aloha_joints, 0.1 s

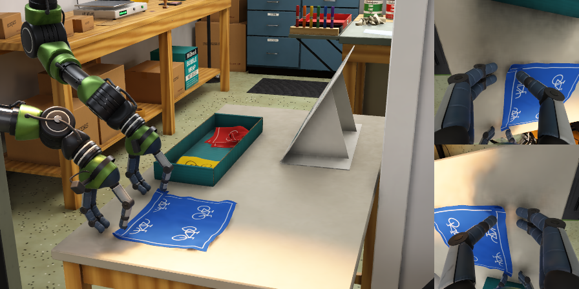R joints -30 -20 97 -41 -36 -125, 395 -108 27, 20 0 -98, -98 0 -20, 32, tips 0 -26 145, 12 24 147, -12 24 146. L joints -31 -20 97 -42 -38 -124, 395 100 27, 20 0 -98, 98 0 20, 32, tips 0 25 146, 12 -24 147, -12 -24 146. Torso joints 770. Base. Camera 1007 -1136 621, -32 89 -34, 94 33 -1
[-0.544, -0.343, 1.686, -0.731, -0.659, -2.162, 0.25, 0.000, 0.025, 0.146, 0.012, -0.024, 0.147, -0.012, -0.024, 0.146, -0.515, -0.355, 1.692, -0.718, -0.630, -2.188, 0.26, 0.000, -0.026, 0.145, 0.012, 0.024, 0.147, -0.012, 0.024, 0.146, 0.770, 0.000, 0.000, 0.000]

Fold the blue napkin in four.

[-0.546, -0.353, 1.709, -0.653, -0.702, -2.227, 0.26, 0.000, 0.026, 0.146, 0.012, -0.024, 0.147, -0.012, -0.025, 0.146, -0.522, -0.364, 1.714, -0.642, -0.678, -2.249, 0.26, 0.000, -0.026, 0.145, 0.012, 0.024, 0.146, -0.012, 0.025, 0.146, 0.770, 0.000, 0.000, 0.000]
